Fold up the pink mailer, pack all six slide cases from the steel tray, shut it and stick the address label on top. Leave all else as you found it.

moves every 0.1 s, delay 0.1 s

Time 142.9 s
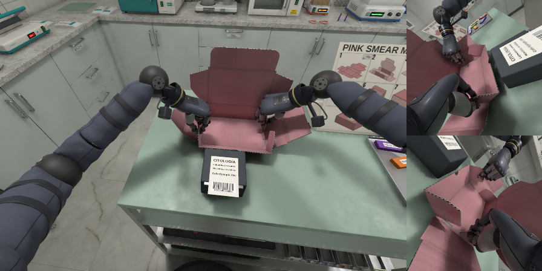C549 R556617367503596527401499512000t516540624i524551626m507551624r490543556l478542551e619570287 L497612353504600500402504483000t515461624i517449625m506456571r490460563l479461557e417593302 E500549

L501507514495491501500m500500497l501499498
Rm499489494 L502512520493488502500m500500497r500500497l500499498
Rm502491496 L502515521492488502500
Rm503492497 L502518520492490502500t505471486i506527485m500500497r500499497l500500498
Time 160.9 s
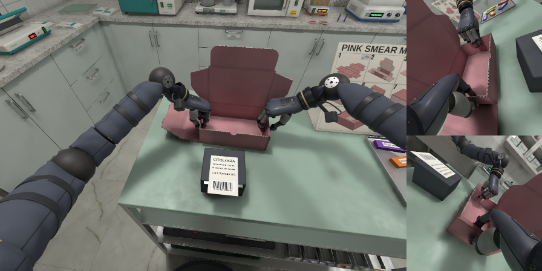C549 R555615359483599503403483515003t515539622i522557624m509557623r490543557l478541552e619570287 L498619364504599490407500463000t510460623i517452624m506455563r490457555l478458551e424592305 E500549

R498504502500500499500t505533482m496484491r500500499l500500499
R498507502499500499500
R498509503499500499500
R498511504499500497500
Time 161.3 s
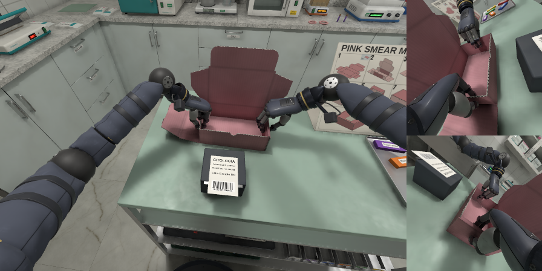C549 R555616359484599503402484515003t514539622i521557624m506557623r490543556l478541551e620570287 L498619364504599490407500463000t510460623i517452624m506455563r490457555l478458551e424592306 E500549

R497512504498500494500
R496513504497500490500
R496514504497500487500
R496514504497500486500t506533481m500485492
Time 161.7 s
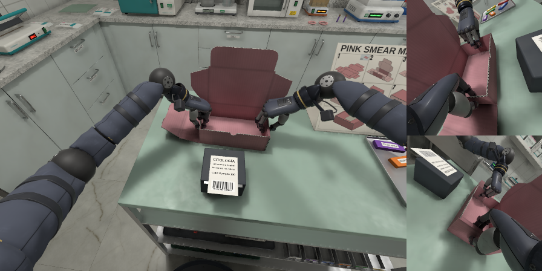C549 R555616359490599502402490515003t514539622i521557623m505557623r490543556l478541551e618568289 L498619365504599490407500463000t510460623i517452624m506455563r490457555l478458551e424592306 E500549

R497514504497500491500
L497520501
hold
hold
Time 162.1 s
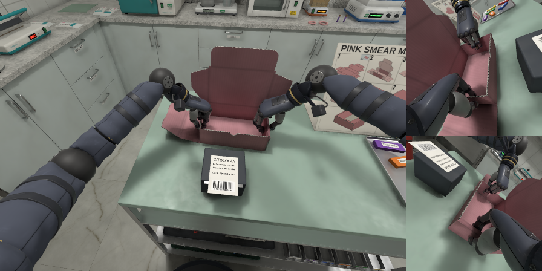C549 R555616359504600500401504515003t515538622i521555623m506555622r490543556l478541551e616566292 L498619365504599490407500463000t510460623i517452624m506455563r490457555l478458551e424592306 E500549

R500510503499500503500t505529486i500490496m499490496
R501508503500500508500t503522491i501493498m499494498
R502505504501500510500t503517494i501496499m499495499
R502503503501500509500t502514495i500497499m500496499
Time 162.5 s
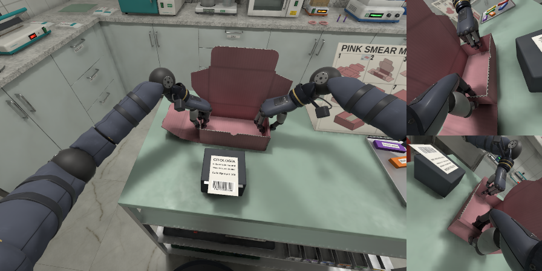C549 R555616359497600501401497515004t515538622i523556623m506556623r490543556l478541551e617567291 L498619365504599490407500463000t510460623i517452624m506455563r490457555l478458551e424592306 E500549

R501503504500501506500t501511497i499497499m500497499
Rt501509497i499497499
Rt501508497
Rt501507498i500498499m500497498
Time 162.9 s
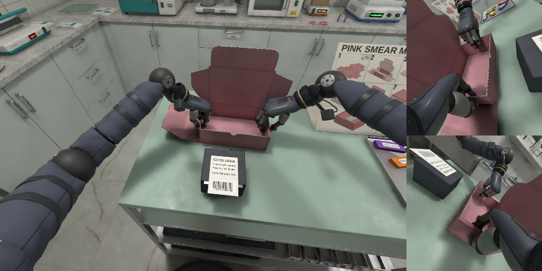C549 R555616359490599502402490516005t515537623i523557624m506557624r490543556l478541551e619569288 L498619364504599490407500463000t510460623i517452624m506455563r490457555l478458551e424592306 E500549

Rt501506499m500497499
Rt501505499m500498499 L496518500
L497517500
Rt500506498i500497500m500496499 L497515500
L496513501
hold
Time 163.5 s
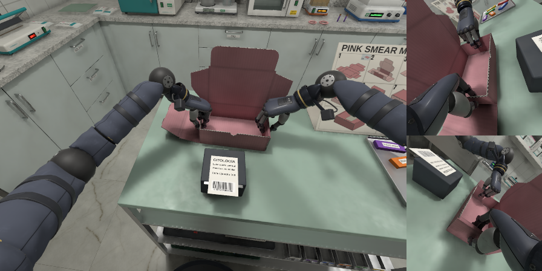C549 R555616359490599502402490516006t516537623i523558624m507557624r490543556l478541551e619569288 L498619364503599490407499463000t510460623i517452624m506455563r490457555l478458551e424592305 E500549

Ri499497499 L497513501
hold
hold
hold
L497511501
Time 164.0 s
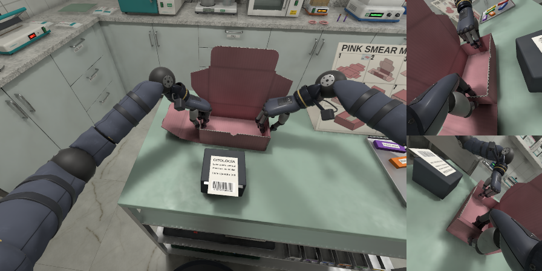C549 R555616359490599502402490516006t516537623i523557624m507557624r490543556l478541551e619569288 L498619364503599489407499463000t510460623i517452624m506455563r490457555l478458551e424592305 E500549

L497508500
L497507500
L497505500
hold
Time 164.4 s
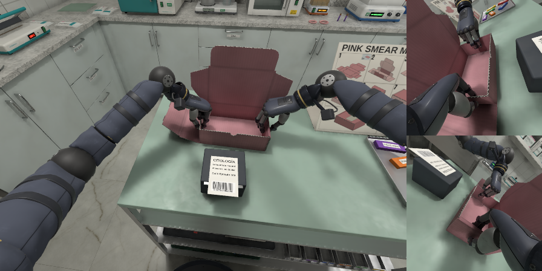C549 R555616358490599502402490516005t516537623i523557624m507557624r490543556l478541551e619569287 L498619363503599488407498463000t510460623i517451624m506455563r490457556l478458551e424592305 E500549

hold
R500503501 L498505500
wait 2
Rt500505499 L498503499
L498502498
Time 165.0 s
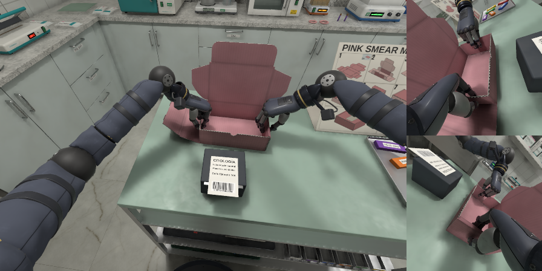C549 R555616358490599502402490516005t516537623i523557624m507557624r490543556l478541551e619569287 L498619363503599488407498463000t510460623i517451624m506455563r490457556l478458551e424591305 E500549

L498500498
L498499498
hold
hold
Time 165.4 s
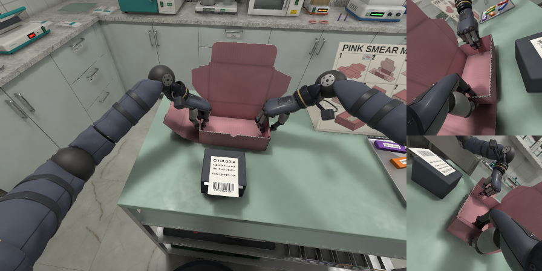C549 R555616358490599502402490516006t516537624i523557624m507557624r490543556l478541551e619569287 L498618362502599488407498463000t510460623i517451624m506455563r490457556l478458551e424591305 E500549

hold
R501502501501499506500t501516494i499491497m499491496r500500501l501500501
R502502502501499511500t503529487i498485494m498485492
R503502502501500508500t505536480i497481491m498481489
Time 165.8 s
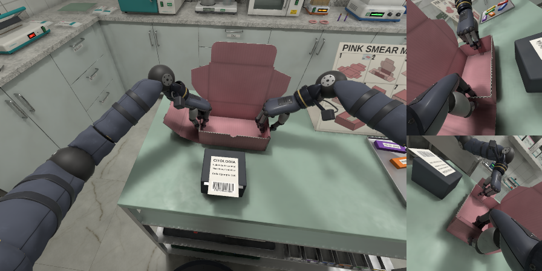C549 R555616358486599502402486515005t516537623i523557624m507557624r490543556l478541551e619569286 L498618362502599488407498463000t510460623i517451624m506455563r490457556l478458551e424591305 E500549

Rm499481488
Ri495480490m500480488r500500499
Ri494479490l500500499
Rm497481489
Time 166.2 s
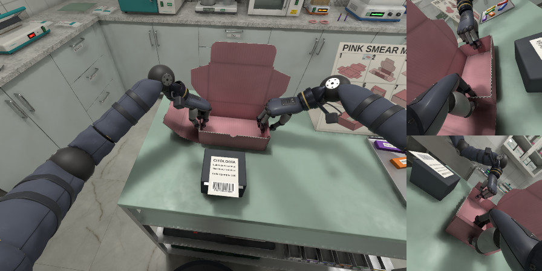C549 R555616359479598503403479515003t517539623i526556624m508557624r490543557l479541552e620571285 L498618362502599488407498463000t510460623i517451624m506455563r490457556l478458551e424591305 E500549

hold
R501504500t505534481i499480490m498480488
R500507501
R501510501500500501500
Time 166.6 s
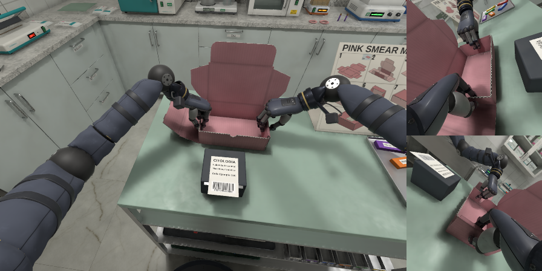C549 R555616359479598503403479514003t515539623i520557624m506557624r490543556l478541551e620571285 L498618362502599488407498463000t510460623i517451624m506455563r490457556l478458551e424591305 E500549

R501513500499500501500
R501516500
R501519500t505536479i496483492m499482490
R500519500497500493500e497498505
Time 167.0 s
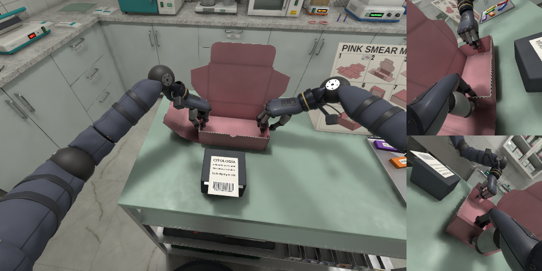C549 R555616360478597505404477514003t516539623i524556624m506557624r490543556l478541551e620572286 L498618363502599488407498463000t510460623i517451624m506455563r490457556l478458551e424591305 E500549

R498518500495500486500e494491511
R497518500494500483500
R497517500495500483500
R499517500496500488500
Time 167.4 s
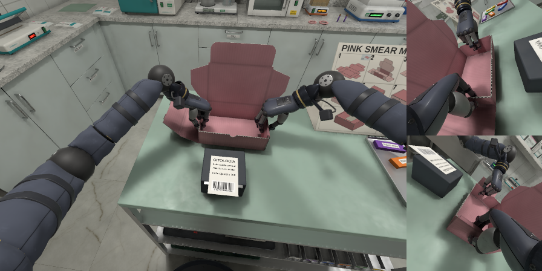C549 R554616360493600502401493514003t516539623i524556624m506557624r490543556l478541551e618568289 L498617363502599488407498463000t510460623i517451624m506455563r490457556l478458551e424591306 E500549

hold
hold
R502518500500500506500t504534481i497485493m499485493
R501520500501500513500t503529486i497488495m499488495
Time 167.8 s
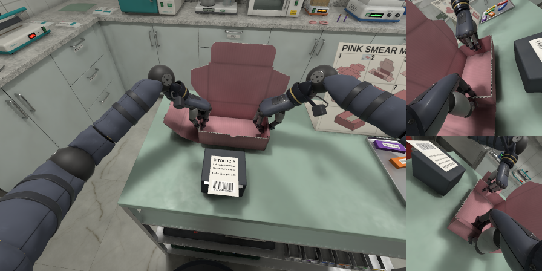C549 R554616360502600500401502514003t516538623i524556624m506556623r490543556l478541551e616566292 L498617363502599488407498463000t510460623i517451624m506455563r490457556l478458551e424591305 E500549

R501522500500500512500t502526488i498490496m500490496
R501524501499500507500t502523490i498492497m500491496
Rt502522492i499493498m500492497
R500524501t502521493m500493498
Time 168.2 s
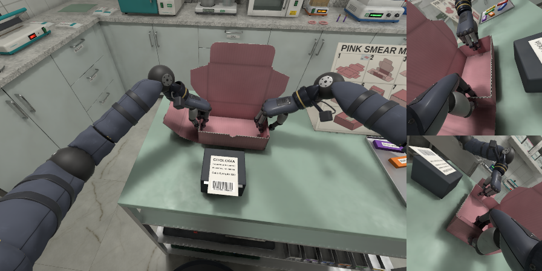C549 R554617360487599503402487514004t516537623i523555624m506555623r490544556l478541551e618570289 L498617363502599488407498463000t510460623i517451624m506455563r490457556l478458551e424591306 E500549

R500524501497500500500t502520493i499494498
Rt501520493i499495498m500494498
Rt501519493m499495498 L500503502
R501522501
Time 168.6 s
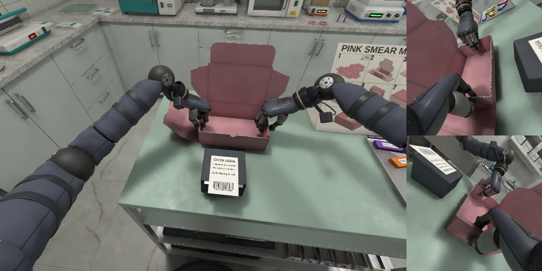C549 R554617360486599505402486513004t516535624i523555624m506555623r490544556l478541551e619570289 L498617363502599488407498463000t510460623i517451624m506455563r490457556l478458551e424591306 E500549

R500517500
R500511500496500501500i499496499
R500505500497500502500t501518494m500495498
R500500500498500503500
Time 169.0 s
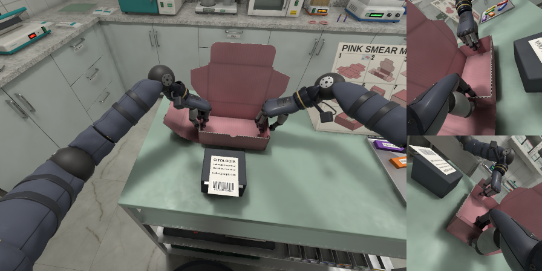C549 R554617360487599504402486513005t516536624i523555624m506555624r490544556l478541551e618570288 L498617363502599488407498463000t510460623i517451624m506455563r490457556l478458551e424591305 E500549

R501499501499501508500
R502499501500501512500
R503499500501500514500
R503500500502500514500e503508493
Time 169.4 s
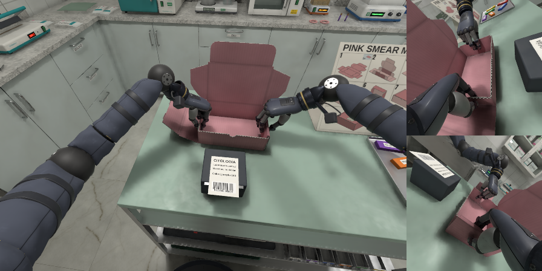C549 R554616359477597503404477513005t516536624i523556625m506556625r490543556l478541551e619572285 L498617362502599487407497463000t510460623i517452624m506455563r490457556l478458551e424591305 E500549

R502504501501501509500
R501507501t501516494i499493497m500492496
R500510501
R499513501
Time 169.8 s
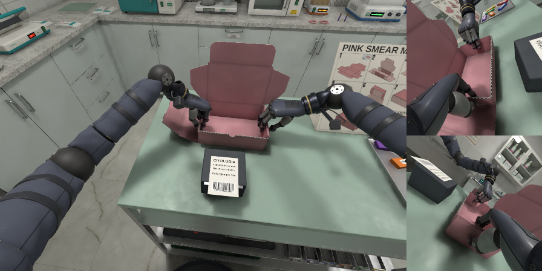C549 R554616359465593506407464512005t516537624i523557625m506557625r490544557l478541551e620574284 L498617363502599488407497463000t509460623i517451624m506455563r490457556l478458551e424591305 E500549

R500516501
R500519501t501517494i499494497m499493496
R500521500
R500523500
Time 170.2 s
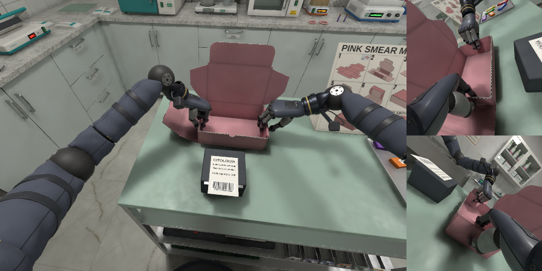C549 R554616360464593508408463512005t516537624i523557625m507557625r490544557l478541551e620575284 L498617363502599488407498463000t509459623i517451624m506455563r490457556l478458551e424591306 E500549

R499523500
hold
hold
R499523500495500498500t502526488i498488495m499488493r500499499l500500501
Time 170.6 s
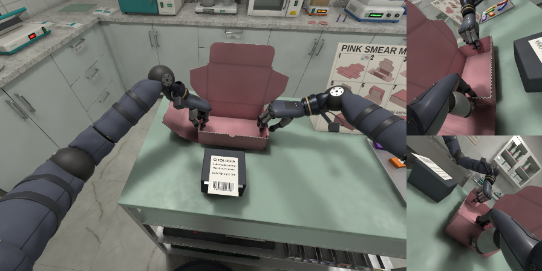C549 R554617360464593509408463512005t516537623i523557624m506557625r490544558l478541551e620576284 L498618363502599488407498463000t509459623i517451624m506455563r490457556l478458551e424591306 E500549

R498524500495499497500t504537480i497482492m499482490
R498524501494500493500t504537479m499482489
R498523501493500489500
R497523501493500488500r500499499l500500499
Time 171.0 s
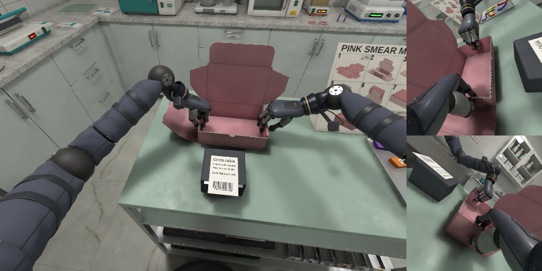C549 R554617360468594508406467511004t517539623i525557625m503557625r490544558l478541551e620575285 L498618363502599488407498463000t509459623i517451624m506455563r490457556l478458551e424591306 E500549

R497522502493500487500r500499499
R497522502493500486500
R497521501493500485500
R497519501493500484500
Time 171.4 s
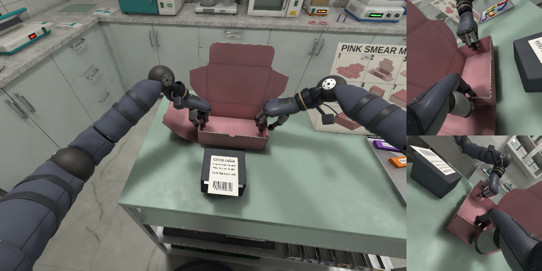C549 R554617361484599506402483513003t517539623i525557624m504557624r490543554l478541550e619571288 L498618363502599488407498463000t509459623i517451624m506455563r490457556l478458551e424591306 E500549

R497517502493500485500e489490515
R499516502495501490500
hold
R501516501498500498500
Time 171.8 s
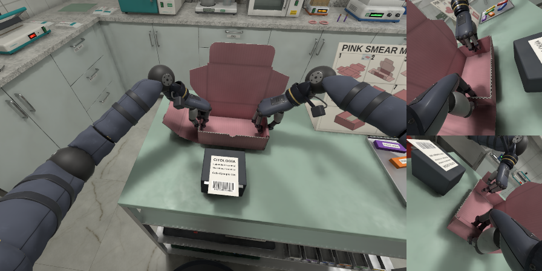C549 R554617360502600501401502514003t517537623i525555624m504555623r490543556l478541550e616566292 L498617363502599488407498463000t509460623i517451624m506455563r490457556l478458551e424591306 E500549

hold
Lt512463479
Lt510471486i506529483
Lt503490497i501510496
Lt500501500i500499500
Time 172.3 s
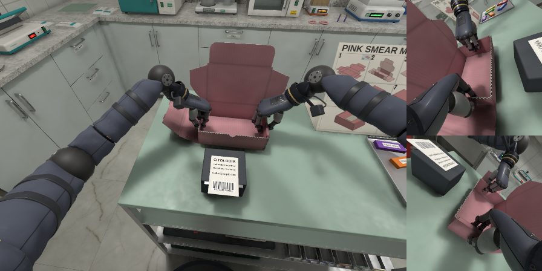C549 R553617360502600501401502514003t517537623i525555624m504555622r490543556l478541550e616566293 L498617363502599488407498463000t510460623i517451625m506455563r490457556l478458551e424591306 E500549

Lt500502500i500498500
Lt500503500i500497500
Lt501503500i500497500
Lt504512501i499485500m500501505r500502503l501502503
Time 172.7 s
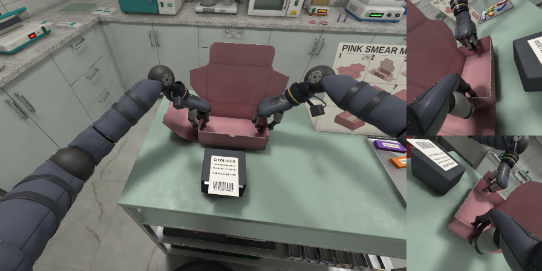C549 R554617360503600501401502514003t517537623i525555623m504555622r490543556l478541550e616566293 L498618363502599488407497463000t509463623i517448625m506455563r490457556l478458551e424591306 E500549

Lt504512501i498484500m500501504r501503504l500501503
Lt504509501m500501508r500500505l501502505
Lm500500507r500501503l500500503
Lt502501500m500499506r500500502l500500503
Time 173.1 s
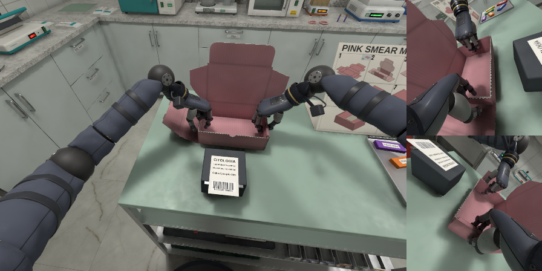C549 R554617360503600501401502514003t517537623i525555624m504555622r490543556l478541550e616566293 L498617363502599488407497463015t513475624i515433625m507457567r490459560l478460555e424591306 E500549

Li500499500m499498506r500500502l500500502
L500504503m499499506r500500502
L501500503m499499506r500500502
L501495502m500500506r500500502l501500501
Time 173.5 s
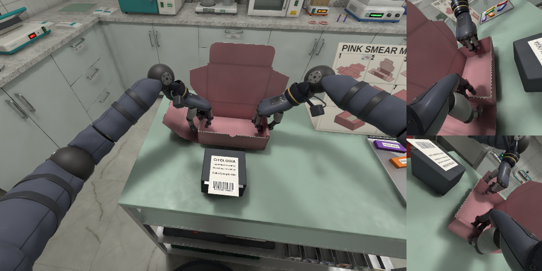C549 R554617360503600501401502514003t517537623i525555623m504555622r490543556l478541550e616566293 L498617363502599488407498463017t515475624i515430625m506456573r490459563l478460558e424591306 E500549

L500479502500501500500m500500505r500500502
L498463503501502499500m500501500l500501501
L494460505502506496500l500501501
L491467507503510494500
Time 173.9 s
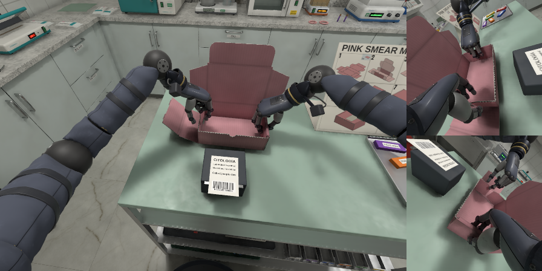C549 R553617360503600501401502514003t517537623i525555624m504555622r490543556l478541550e616566293 L497607363503599489406498465017t515475624i515430625m506456578r490459565l479460559e424587308 E500549

L489476508504512493500m500500498
L488482508504513492500
L488484508504513492500m500500498
L488483507504513492500
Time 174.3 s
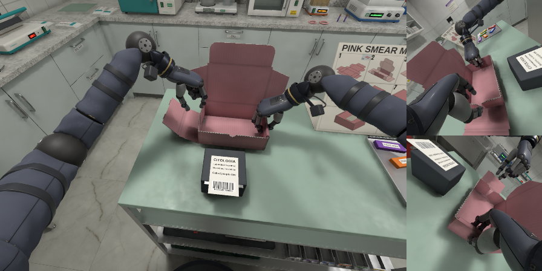C549 R554617360503600501401502514003t517537623i525555623m504555622r490543556l478541550e616566293 L492594365513599494402512484017t515475624i515431625m506456575r490459566l478461560e422583309 E500549

L488483506504514492500
L489484506504513493500
L494491506502508496500
L499498504
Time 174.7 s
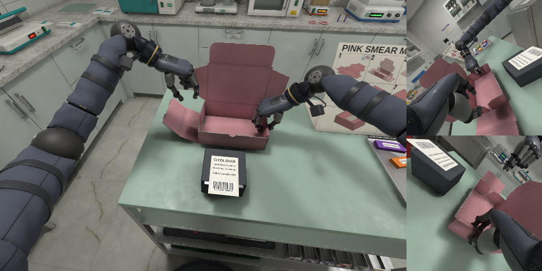C549 R554617360503600501401502514003t517537623i525555623m504555622r490543556l478541550e616566293 L488587366522597497403522502017t515475624i515431625m506456574r490459566l478461560e421580310 E500549

hold
hold
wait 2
L501503504
L501504506
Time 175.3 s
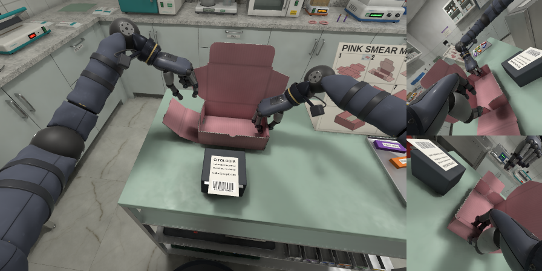C549 R554617360503600501401502514003t517537623i525555623m504555622r490543556l478541550e616566293 L487585366523597497403523505017t515475624i515431625m506456574r490459566l478461560e422579311 E500549

L501504506
hold
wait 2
Lt500502501i500497501m500500502
Lt500511502i500487502m499498515
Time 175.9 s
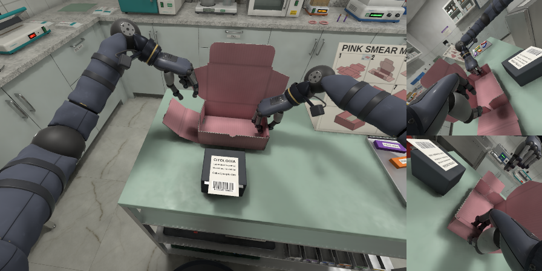C549 R554617360503600501401502514003t517537623i525555623m504555622r490543556l478541550e616566293 L487586367523597497403523505017t515476624i515430625m506457574r490459566l478461560e422579311 E500549

Lt500524502i502476502m499486536
Lt500530498i504473499m499455545
Lt500524496i507479497m501442532
Li506488497m501459512
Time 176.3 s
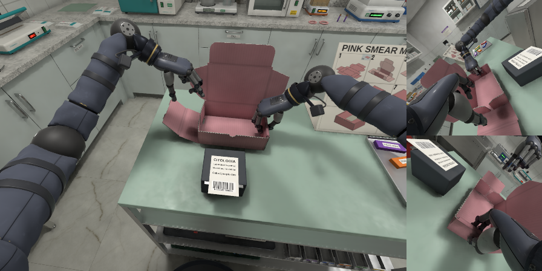C549 R554617360503600501401502514003t517537623i525555623m504555622r490543556l478541550e616566293 L487586367523597497403523505060t515498626i517406627m505440613r490459566l478461560e422579311 E500549

Lm501478501
hold
hold
hold
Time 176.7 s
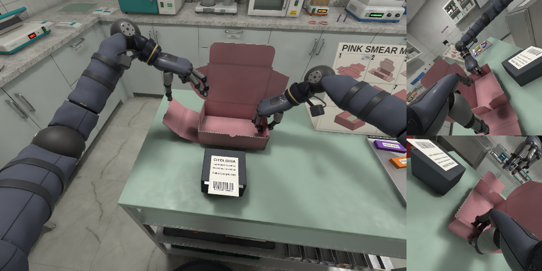C549 R554617360503600501401502514003t517537623i525555623m504555622r490543556l478541550e616566293 L487586367523597497403523505096t515512623i523395625m506395626r490459566l478461560e422579311 E500549

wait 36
L482507509500496497500t500487502i500508501m500507500
L465512516500492495500t500482502i500512501m500512500
L459515518500491494500t500484501m500512500
L465517516500492495500t500490500i501504498m500512500
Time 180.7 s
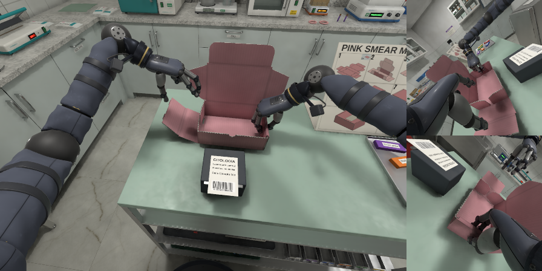C549 R553617360502600501401502514003t517537623i525555624m504555622r490543556l478541550e615566293 L480588370527596499404527499083t515501624i523404627m506401625r490459566l478461560e417581308 E500549

L481523510i501507499m500511500
L495528504499499499500i500503500m500505500
L501529503i500504500m501503500
L500530503t500497500i500501500
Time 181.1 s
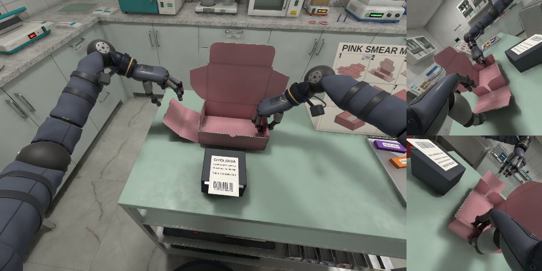C549 R554617360503600501401502514003t517537623i525555623m504555622r490543556l478541550e616566293 L471597373532595501406532492063t515491624i524412626m506414625r490459566l478461560e413586304 E500549

L500531504t501489499i500505500m500505499r500500499l501500498e499509494
L502529504t500498500i500501500m500502500r500500501l501500500
L510517502500502500500t500504500i500501500m500499500
L520502499500505500500l500500501
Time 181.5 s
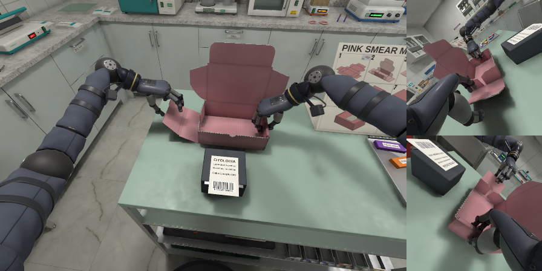C549 R554617360503600501401502514003t517537623i525555623m504555622r490543556l478541550e616566293 L471609374532595501406532492053t515484624i524416626m506418625r490459565l479461559e414590302 E500549

L523488499500505497500m500499500
L521481500500505493500
L520480500500505492500
L521483498499505493500
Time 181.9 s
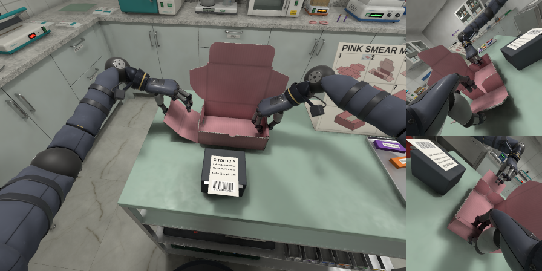C549 R553617360503600501401502514003t517537623i525555623m504555622r490543556l478541550e616566293 L479605372537593499407537499060t515491624i524415626m506416625r490459566l479461560e418590304 E500549

L523484497499506493500
L525485498499506494500
L527488498499504494500
L529491498499503494500t500499500
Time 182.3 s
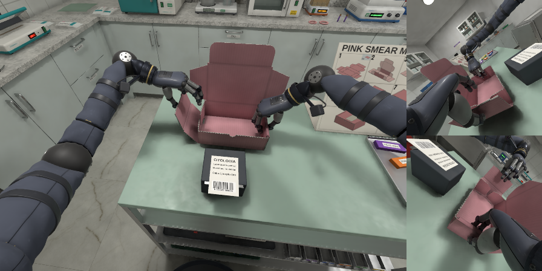C549 R554617360503600501401503514003t517537623i525555623m504555622r490543556l478541550e616566293 L489597370546589495412546507061t515491624i524415626m506416625r490459566l479461560e424588307 E500549

L528494499499503494500
L525494500499503495500
L507486502500500503500
L489477505501498512500
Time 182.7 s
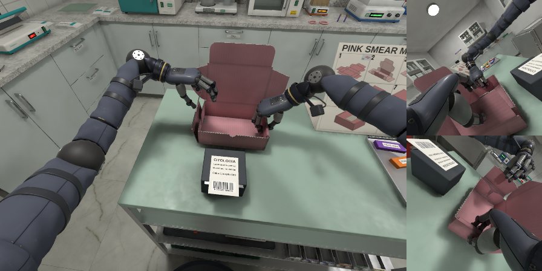C549 R554617360503600501401502514003t517537623i525555623m504555622r490543556l478541550e616566293 L501592368553584492416554510061t515491624i524415626m506416625r490459566l479461560e431589309 E500549

L479471506502497517500t501498500
L479472505501497516500
L487483504501499510500t500499500
L496495504500500504500t500501500
